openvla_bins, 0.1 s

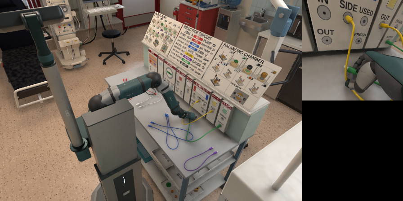R 305 142 1596, 7 37 93, 99 10 -11, 7, tips 18 33 107, 18 65 108, 6 44 74. Base. Camera 1978, 0 -77 -64

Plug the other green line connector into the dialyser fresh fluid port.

128 128 128 128 128 128 12 128 128 128 128 126 128 128 128 128 128 128 128
